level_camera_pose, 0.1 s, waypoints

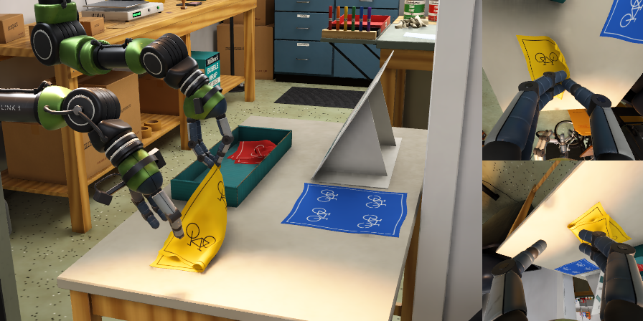R -134 493 1063, 33 92 23, -57 1 82, 50, tips 0 -34 145, 12 33 147, -12 33 147. L -64 463 1316, 13 98 -15, 95 -17 -27, 0, tips 0 7 146, 12 -3 148, -12 -4 148. Base. Camera 621, 0 34 94, 100 1 0
R466623516533592523443501582050t500500500i500500500m500500500 L484616579513598485595483473000t500500500i500500500m500500500 B500500500

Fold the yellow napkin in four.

R465624516529591530428500569049 L485613578512598485595485472001t500492497i500507497m500507497
